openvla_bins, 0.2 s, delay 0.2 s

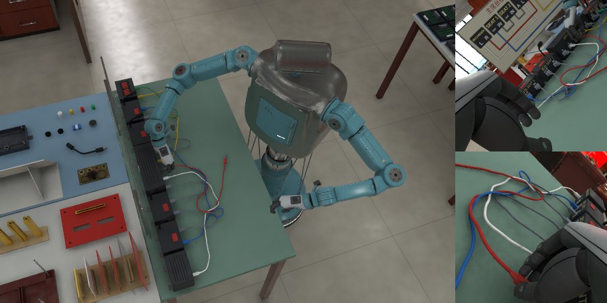R -273 71 2031, -1 53 85, 40 78 -48, 8, tips 15 34 125, 21 57 125, 4 56 126. L 213 241 1777, -34 51 79, 94 18 29, 28, tips 15 -25 125, 21 -68 126, 4 -68 125. Base. Camera 1795, 4 -54 -84

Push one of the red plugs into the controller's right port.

126 129 128 128 128 128 0 128 128 128 128 128 128 128 128 128 128 128 128 128 128 128 74 128 128 128 128 128 128 128 128 128 128 128 128
